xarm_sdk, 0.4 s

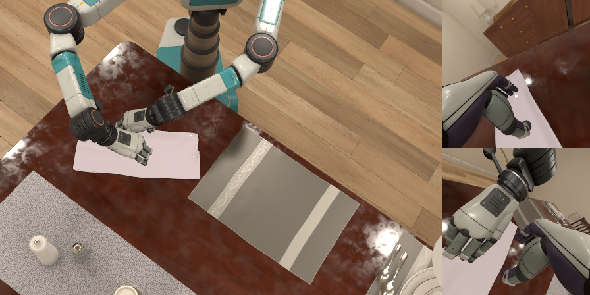R 573 -327 127, 1 1 -100, 21 98 1, 68, tips 15 6 122, 21 88 123, 4 89 123, -13 90 120, -28 90 104. L 472 -306 69, 0 0 -100, 20 98 0, 68, tips 15 -6 122, 21 -89 123, 4 -89 123, -12 -89 120, -28 -90 104. Camera 1191 -333 1557, -38 18 -91, 17 98 12
right.set_servo_cartesian([573.4, -327.2, 127.4, 179.2, 0.2, 167.9])
right.set_gripper_position(618)
right.move_thumb(14.6, 5.9, 122.3)
right.move_index(21.4, 88.4, 122.9)
right.move_middle(3.8, 88.8, 123.0)
right.move_ring(-12.8, 89.7, 119.6)
right.move_little(-27.8, 89.9, 103.9)
left.set_servo_cartesian([471.9, -305.6, 69.0, -179.9, -0.1, 168.5])
left.set_gripper_position(618)
left.move_thumb(14.9, -6.2, 122.0)
left.move_index(21.2, -88.7, 122.8)
left.move_middle(4.1, -89.0, 122.6)
left.move_ring(-12.4, -89.4, 119.7)
left.move_little(-27.7, -89.8, 104.0)

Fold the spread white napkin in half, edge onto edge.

right.set_servo_cartesian([573.4, -326.8, 114.7, 179.2, 0.2, 167.9])
right.set_gripper_position(619)
right.move_thumb(14.7, 5.8, 122.3)
right.move_index(21.3, 88.6, 123.3)
right.move_middle(3.8, 89.2, 123.0)
right.move_ring(-12.8, 89.9, 119.6)
right.move_little(-27.7, 89.8, 104.2)
left.set_servo_cartesian([470.9, -306.1, 64.4, -179.9, 0.0, 168.5])
left.set_gripper_position(620)
left.move_index(21.2, -88.4, 122.8)
left.move_middle(4.2, -89.2, 122.6)
left.move_ring(-12.4, -89.6, 119.7)
left.move_little(-28.3, -89.5, 104.4)
